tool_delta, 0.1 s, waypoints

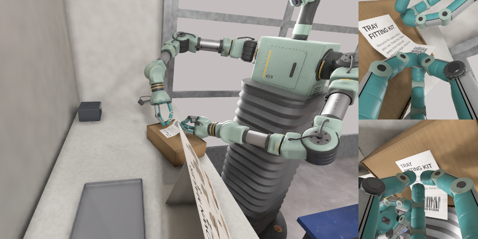R -34 431 825, 27 87 -40, 48 24 84, 7, tips 0 -12 147, 10 6 146, -10 6 146. L 56 428 811, -73 27 63, -11 -95 28, 0, tips 0 5 147, 6 -5 148, -8 -5 147. Base. Camera 549, 4 44 90, 100 -8 0

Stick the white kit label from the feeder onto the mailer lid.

R467477540480495464501t500499500i500501500m501500500 L499485503503496486501t500492496i490507494m508505495 B500500500
